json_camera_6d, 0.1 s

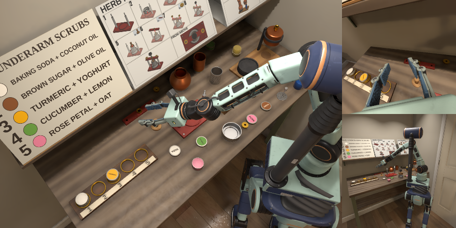R -93 3 1173, -78 7 62, 32 -80 50, 62. Base. Camera 1174, 0 -53 -85
{"arm": {"position": [-0.093, 0.003, 1.173], "rotation": [-0.534, -0.590, -0.605, 0.323, -0.804, 0.499], "gripper": 0.062}, "base": [0.000, 0.000, 0.000]}

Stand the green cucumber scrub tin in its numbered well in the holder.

{"arm": {"position": [-0.058, -0.031, 1.196], "rotation": [-0.530, -0.615, -0.584, 0.380, -0.788, 0.485], "gripper": 0.062}, "base": [0.000, 0.000, 0.000]}
